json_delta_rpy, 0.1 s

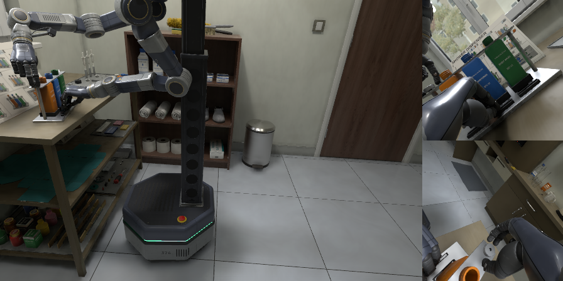R 482 173 926, 0 0 -100, -44 90 0, 33, tips 15 23 124, 24 71 126, 6 71 125, -10 41 66, -21 39 59. L 438 51 790, 58 -2 -82, -82 2 -58, 0, tips 12 -48 122, 21 -49 125, 4 -52 126, -12 -46 121, -28 -49 110. Base. Camera -144 1173 1199, -5 -89 -45, -100 3 5

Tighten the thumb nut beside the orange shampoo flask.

{"right": {"position": {"x": -0.1, "y": -0.2, "z": 0.5}, "rotation": {"roll": 0.0, "pitch": 0.0, "yaw": -2.6}, "grip": 0.18, "thumb": {"thumb_x": 0.0, "thumb_y": 0.5, "thumb_z": -1.0}, "index": {"index_x": -0.4, "index_y": 1.5, "index_z": -0.4}, "middle": {"middle_x": 0.0, "middle_y": 1.9, "middle_z": -0.4}}}
